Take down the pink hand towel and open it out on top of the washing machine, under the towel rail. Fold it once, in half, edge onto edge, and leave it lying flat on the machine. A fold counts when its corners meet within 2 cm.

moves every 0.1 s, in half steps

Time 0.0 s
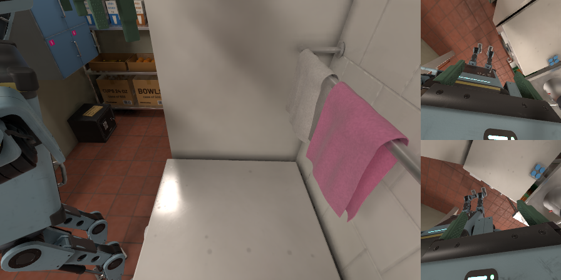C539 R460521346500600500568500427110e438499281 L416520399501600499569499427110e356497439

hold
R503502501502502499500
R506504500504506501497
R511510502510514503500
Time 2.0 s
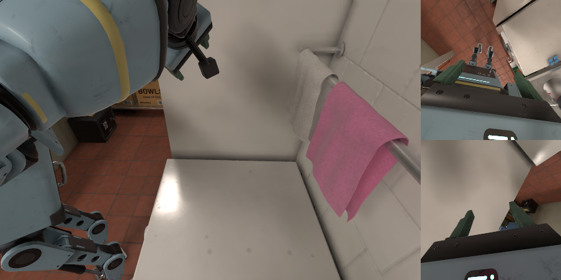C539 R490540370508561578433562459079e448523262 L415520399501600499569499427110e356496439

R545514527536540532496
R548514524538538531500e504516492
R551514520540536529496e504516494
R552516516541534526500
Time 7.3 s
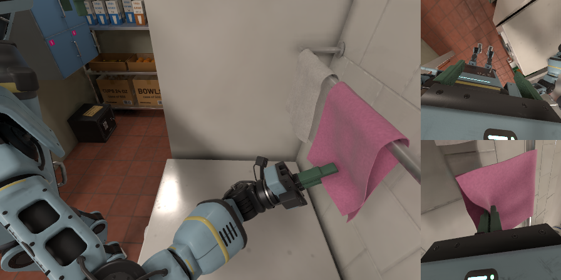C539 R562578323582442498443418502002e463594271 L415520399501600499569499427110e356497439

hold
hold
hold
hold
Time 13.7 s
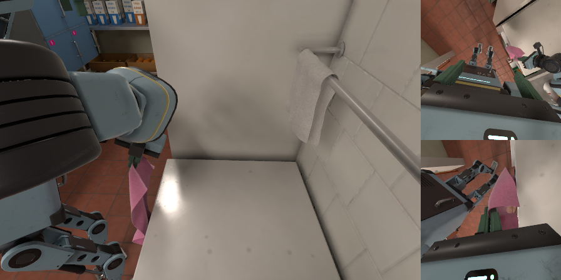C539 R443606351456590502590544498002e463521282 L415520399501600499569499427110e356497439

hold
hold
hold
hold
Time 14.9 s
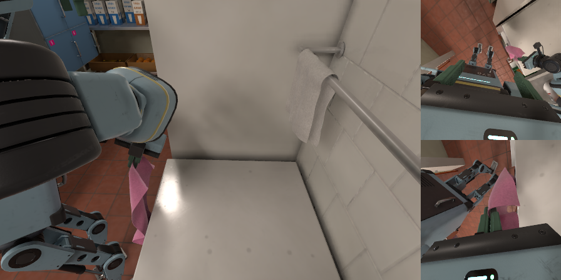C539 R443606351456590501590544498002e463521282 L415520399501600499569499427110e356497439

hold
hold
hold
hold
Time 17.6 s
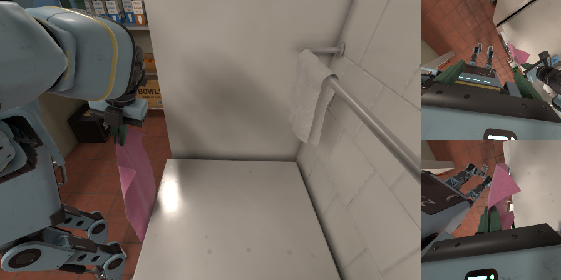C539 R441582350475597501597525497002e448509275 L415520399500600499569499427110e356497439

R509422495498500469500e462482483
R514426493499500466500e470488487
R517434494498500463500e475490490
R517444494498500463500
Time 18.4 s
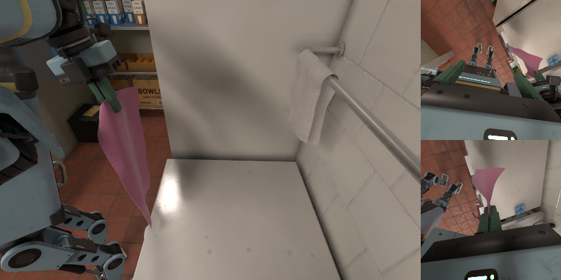C539 R448559348528596499596472497002e436504272 L415520399501600499569499427110e356497439

R520490497499500466500e487492500
R516490499498500471500e501496502
R510494499499500479500e501498502
R508496499500500487500e496498501
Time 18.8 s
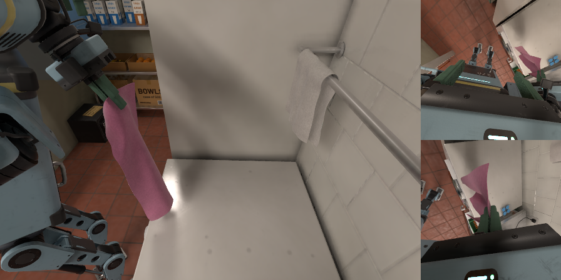C539 R451557348547589498588453497002e435503272 L415520399501600499569499427110e356497439

Re497498499
hold
hold
hold
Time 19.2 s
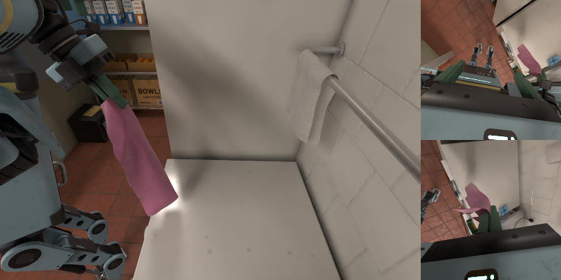C539 R452557347550587498587450497002e434502272 L415520399501600499569499427110e356497439

hold
hold
hold
hold
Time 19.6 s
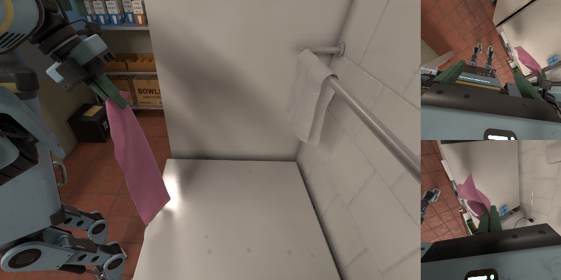C539 R452557347550587498587450497002e434502272 L416520399501600499569499427110e356497439

hold
hold
hold
hold
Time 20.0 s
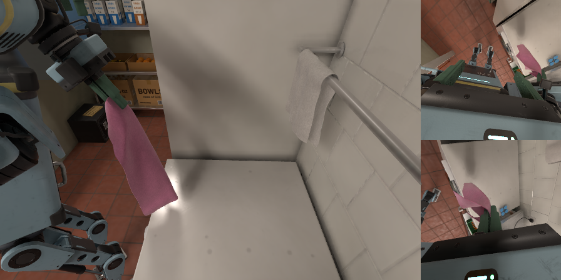C539 R452557347550587498587450497002e434502272 L415520399501600499569499427110e356497439

hold
hold
hold
hold
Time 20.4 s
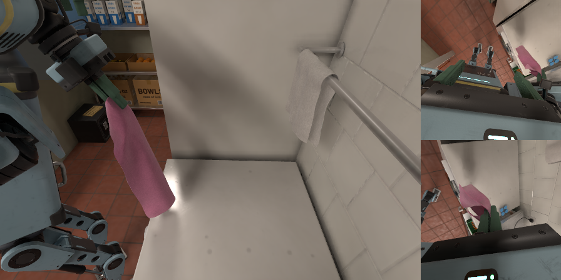C539 R452557347550587498587450497002e434502272 L415520399501600499569499427110e356497439

hold
hold
hold
hold
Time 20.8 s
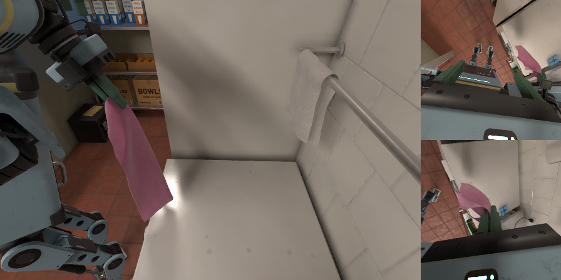C539 R452557347550587498587450497002e434502272 L415520399501600499569499427110e356497439

hold
hold
hold
hold
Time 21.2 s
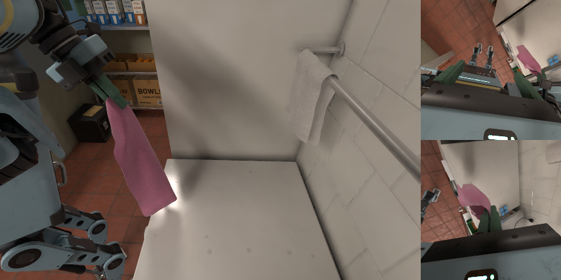C539 R452557347550587498587450497002e434502272 L415520399501600499569499427110e356497439

hold
hold
hold
hold
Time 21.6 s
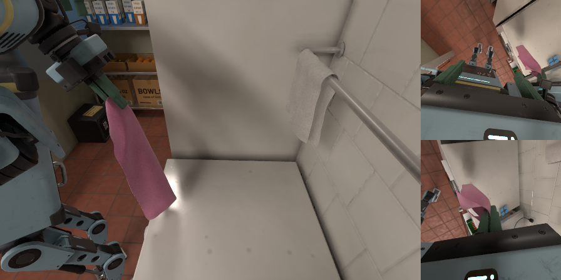C539 R452557347550587498587450497002e434502272 L415520399501600499569499427110e356497439

hold
hold
hold
hold
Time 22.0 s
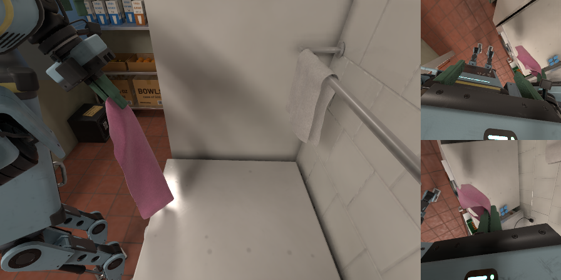C539 R452557347550587498587450497002e434502272 L415520399501600499569499427110e356497439

hold
hold
hold
hold
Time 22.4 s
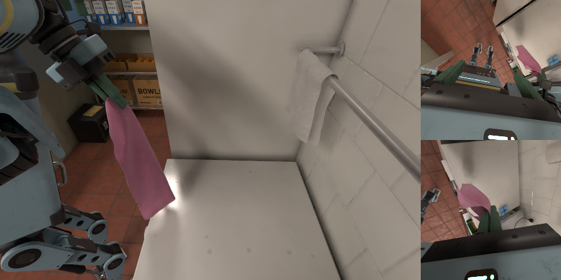C539 R452557347550587498587450497002e434502272 L415520399501600499569499427110e356497439

hold
hold
hold
hold
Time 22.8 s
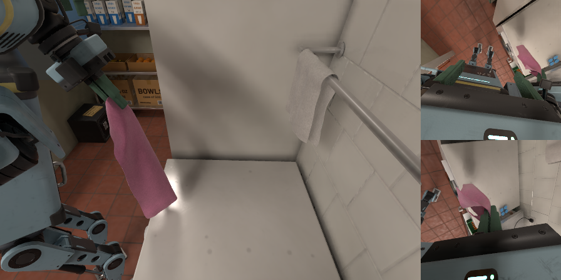C539 R452557347550587498587450497002e434502272 L415520399501600499569499427110e356497439

hold
hold
hold
hold
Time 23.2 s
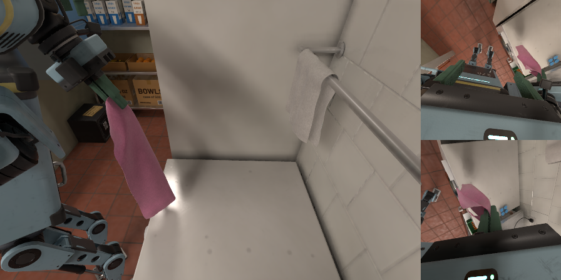C539 R452557347550587498587450497002e434502272 L415520399501600499569499427110e356497439

hold
hold
hold
hold
R496500501501500502500
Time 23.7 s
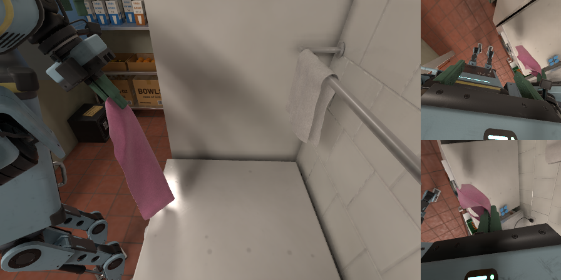C539 R452557347549587498587451497002e434502272 L415520399501600499569499427110e356497439

R493500505500500506500
R489502506500500513500
R486504509500500519500
R481504513502500525500
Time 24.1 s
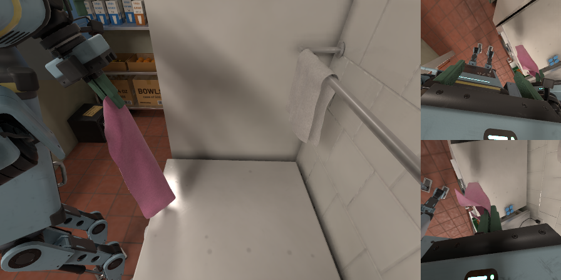C539 R449558349539592499592461497002e436502273 L415520399501600499569499427110e356497439

R475502515502500529500
R472504516501498534500
R472506516502498535500
R474508517502500535500
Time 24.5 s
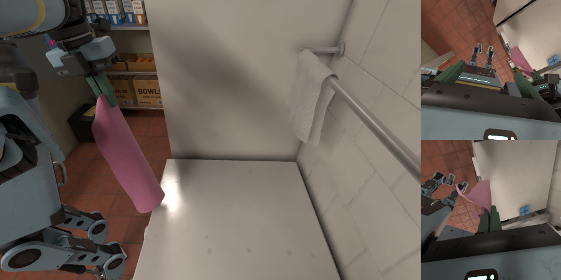C539 R443559353515599500599485497002e441504276 L415520399501600499569499427110e356497439

R474510517502500535500
R474514515502500535500
R475516515501500534500
R479514512501500527500
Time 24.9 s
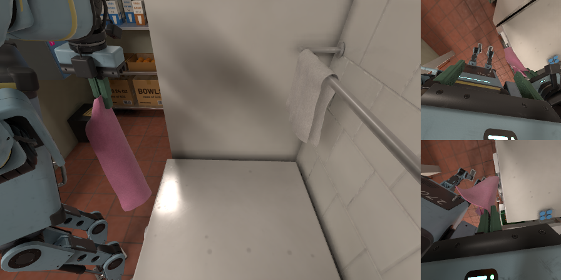C539 R438562356490600500599510497002e447506279 L416520399501600499569499427110e356497439

R484512510502500523500
R489508506501500516500
R493504505499500511500
R496502501
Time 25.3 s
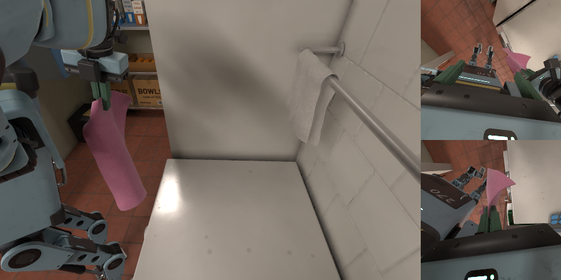C539 R436563357480598500598520497002e450508280 L416520399501600499569499427110e356497439

hold
hold
hold
hold
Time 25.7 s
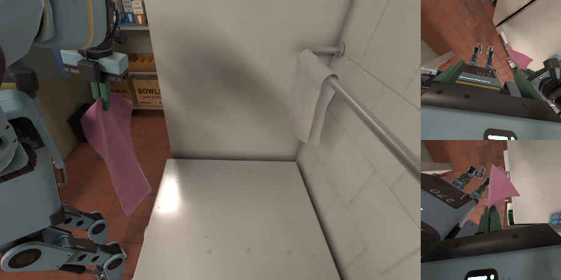C539 R436563357480598500598520497002e450508280 L415520399501600499569499427110e356497439

hold
R500500500501500502500
hold
hold
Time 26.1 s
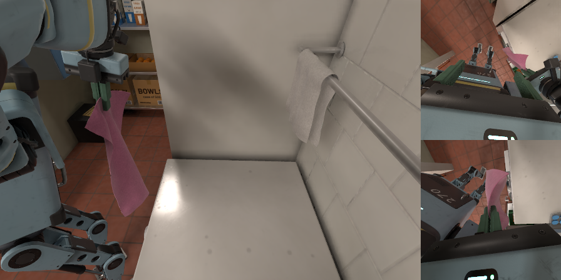C539 R436563357479598501598521497002e450508280 L415520399501600499569499427110e356497439

hold
hold
hold
hold
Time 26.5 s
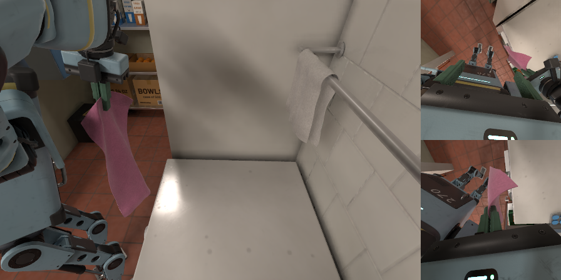C539 R436563357479598501598521497002e450508280 L415520399501600499569499427110e356497439

hold
hold
hold
hold
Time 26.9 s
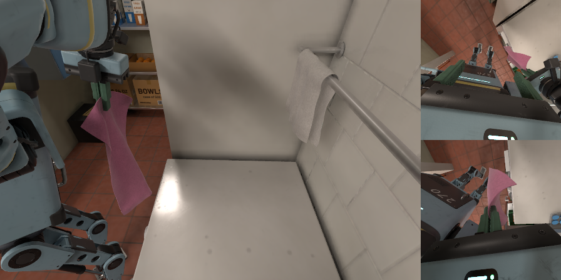C539 R436563357479598501598521497002e450508280 L415520399501600499569499427110e356497439

hold
hold
hold
hold
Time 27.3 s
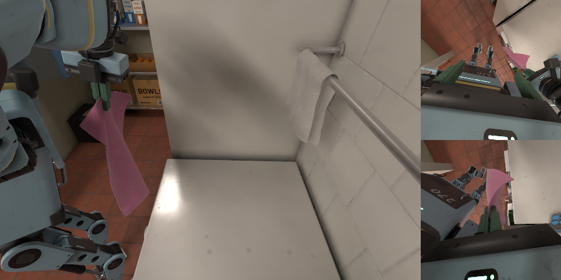C539 R436563357479598501598521497002e450508280 L415520399501600499569499427110e356497439

hold
hold
hold
hold
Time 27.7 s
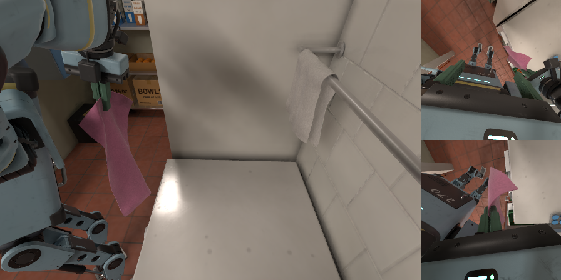C539 R436563357479598501598521497002e450508280 L415520399501600499569499427110e356497439

hold
hold
hold
hold
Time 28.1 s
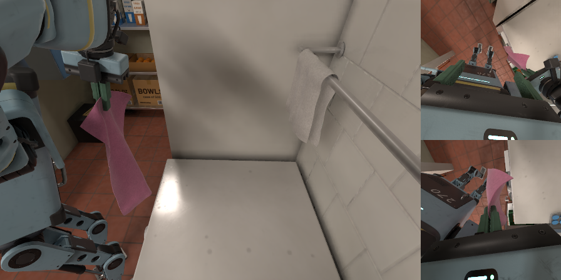C539 R436563357479598501598521497002e450508280 L415520399501600499569499427110e356497439

hold
hold
hold
hold
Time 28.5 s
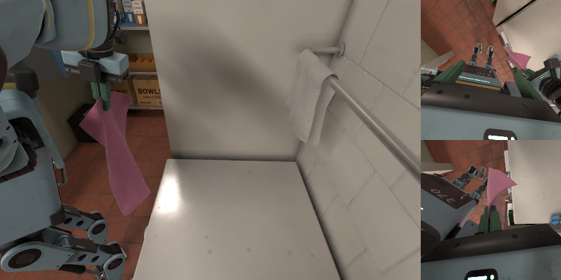C539 R436563357479598501598521497002e450508280 L415520399501600499569499427110e356497439

hold
hold
hold
R499506503
R496514506
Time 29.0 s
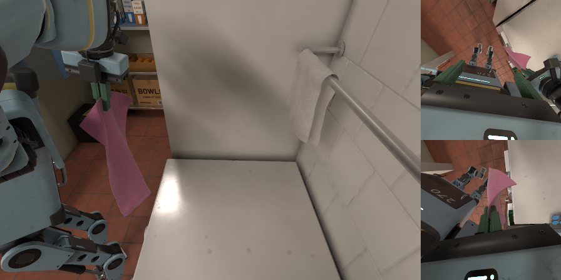C539 R435564357479598501598521497002e450508280 L415520399501600499569499427110e356497439

R494528508499500503500
R494540513499500504500
R491552516502500506500
R489560518502502506500
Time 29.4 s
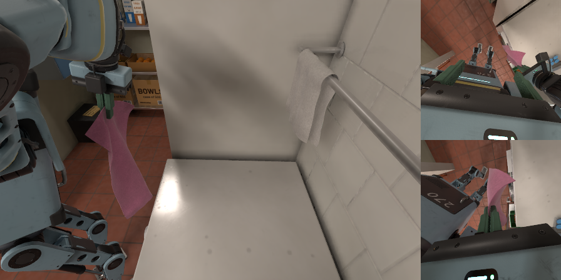C539 R434572360476597501597524497002e453508284 L415520399501600499569499427110e356497439

R489568518500502506500
R491572518500500506500e541522534
R496576514e545530531
R501578510501500504500e534522531
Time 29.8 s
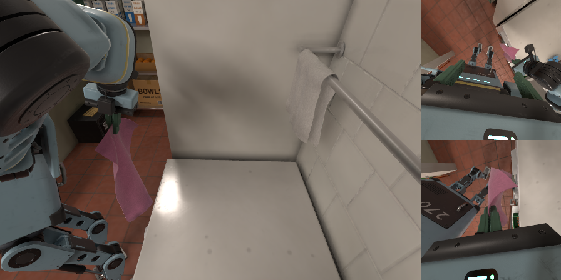C539 R432588364473596500596527497002e460511291 L415520399501600499569499427110e356497439

R505580507501500504500
R506578504501500504500
R511576501
R515574499
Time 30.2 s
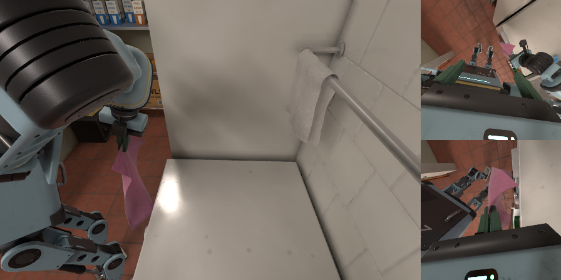C539 R433603364470595501595530497002e466516299 L415520399501600499569499427110e356497439

R516570499
R516562499501500497500e523528524
R515550499e524534513
R515540499501502496500e518526509
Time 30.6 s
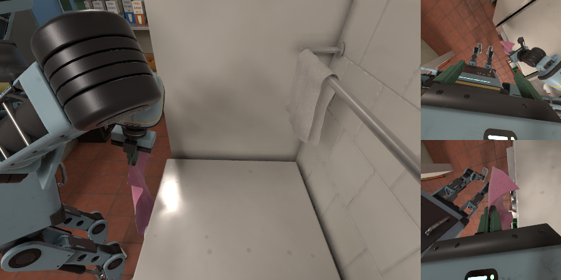C539 R436619364471596501596529497002e472522304 L415520399501600499569499427110e356496439

R510528499
R506518498
hold
hold
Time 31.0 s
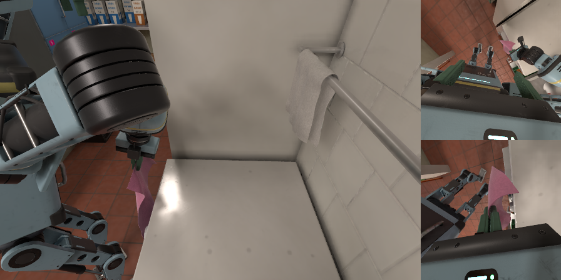C539 R438623364472596501596528497002e473524305 L415520399501600499569499427110e356497439

R500500500
hold
hold
hold
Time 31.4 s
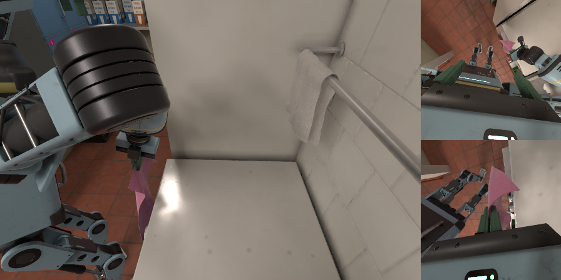C539 R438623364472596501596528497002e473524305 L415520399501600499569499427110e356497439

hold
hold
hold
hold
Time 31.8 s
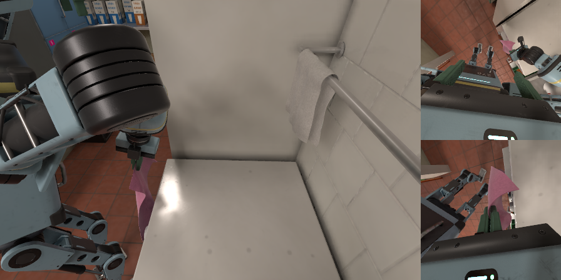C539 R438623364472596501596528497002e473524305 L415520399501600499569499427110e356497439

hold
hold
hold
hold
hold
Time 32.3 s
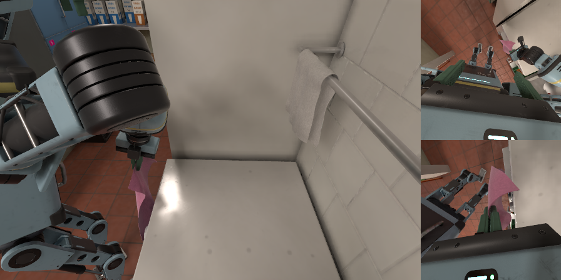C539 R438623364472596501596528497002e473524305 L415520399501600499569499427110e356497439

R508506499
R519514500
R533526497
R549536496499500498500
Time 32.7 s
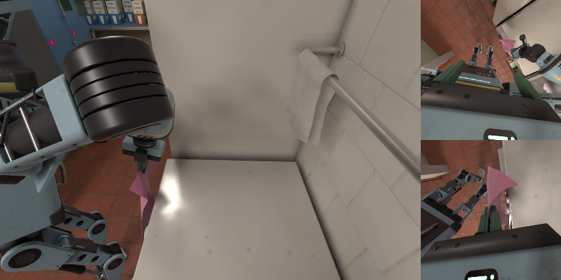C539 R443627364472596501596528497002e474526305 L415520399501600499569499427110e356497439

R565544492499502496500
R578546488500504494500
R589546482501506491500
R593542476500508487500
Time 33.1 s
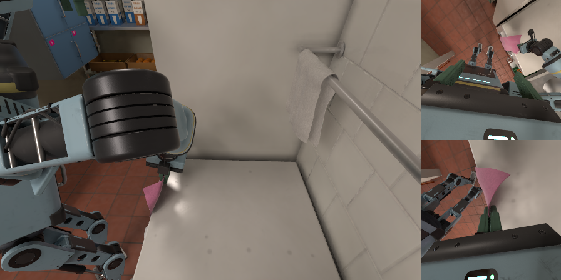C539 R461637361477597502597523493002e477533302 L415520399501600499569499427110e356497439

R597536475499508484500
R602532475498508482500
R603526475497506480500
R605524474497506478500
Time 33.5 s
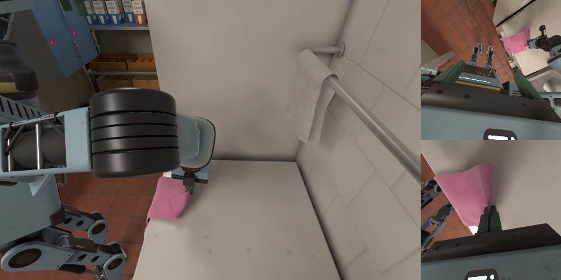C539 R483644355490600501599510488002e478537299 L415520399501600499569499427110e356497439

R605520474497506480500
R605518474497504480500
R607516474498502482500
R603514475499502485500
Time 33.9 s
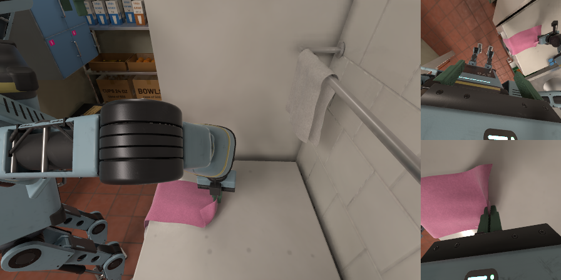C539 R506648349503600499599497485002e479541299 L415520399501600499569499427110e356497439

R603512475499500490500
R603512475499500492500
R600512476
R596512477501500496500
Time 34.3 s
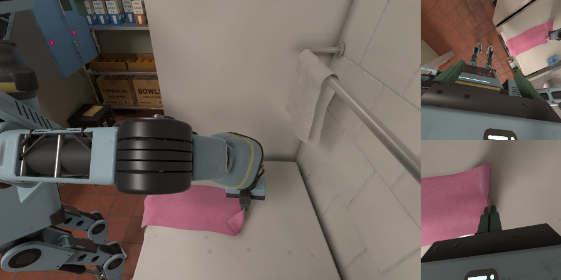C539 R528651344507600499599493485002e481548301 L415520399501600499569499427110e356497439

R588512484499498498500
R576510488500498500500
R559508494501498504500
R546506497501498504500
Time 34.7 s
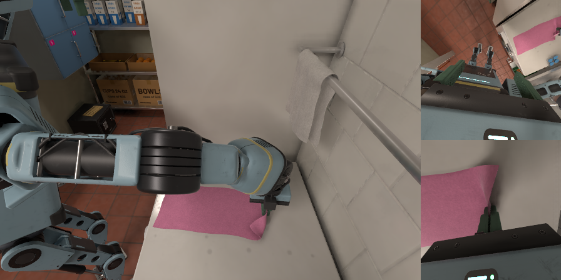C539 R544653341505600499599495487002e483557308 L416520399501600499569499427110e356497439

R530504500501498504500
R519502500
R509502501
R503502501500500500500
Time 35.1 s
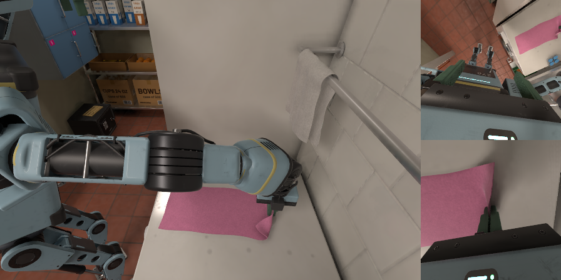C539 R547654341504600500599496487002e484562312 L415520399501600499569499427110e356497439

hold
hold
hold
R499500498500500500510
R501500497499500498529
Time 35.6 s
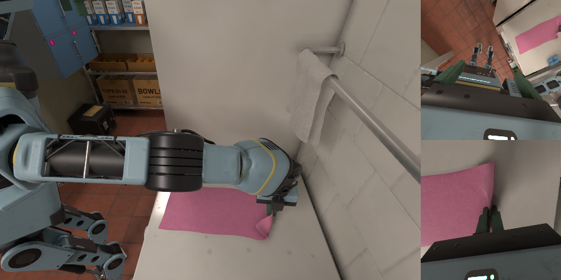C539 R547654341503600500599497487014e484562312 L415520399501600499569499427110e356497439

R501500497499502498500
R501500497499504498524
R504500494501506496500
R511500488499508492500
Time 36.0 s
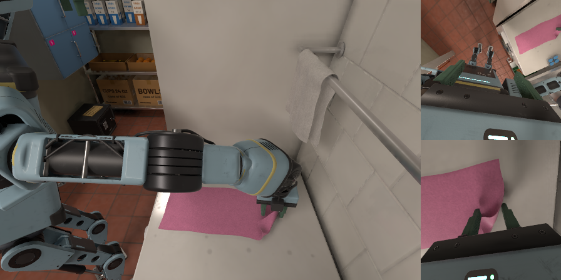C539 R548654340506600499598494484045e484562311 L415520399501600499569499427110e356497439

R517500477497512486500
R523498469496514482500
R526496464496512482500
R529496460497512484500
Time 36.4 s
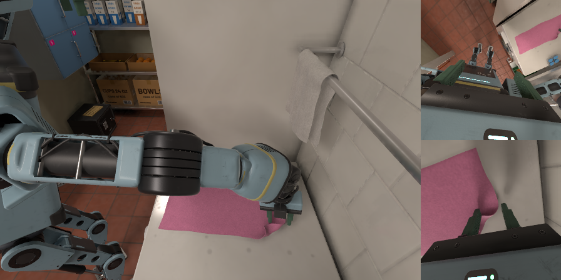C539 R553653333518598495595481475045e484559308 L415520399501600499569499427110e356497439

R531494460495510487500
R527488463495506487506
R520472472
R509456482499498498510
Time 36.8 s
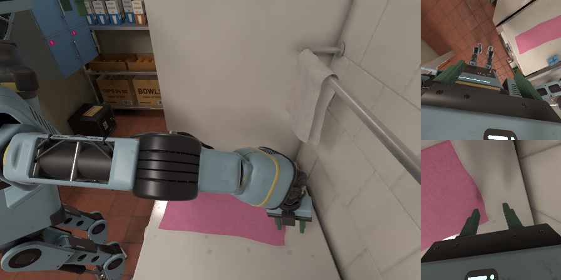C539 R558649326525597493592474472056e483558305 L416520399501600499569499427110e356497439

R489450493501496502500e495462480
R468454507500494506505e490456476
R441466525502490512500e487460469
R418478537504488518505
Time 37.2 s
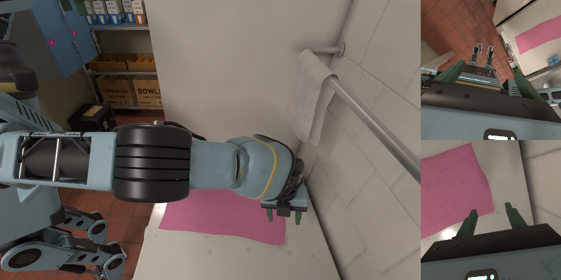C539 R549640329519598495595480477066e481549299 L415520399500600499569499427110e356497439

R404482542504488518500
R403484544504490518500
R401492545502490518500
R405498543501490516500
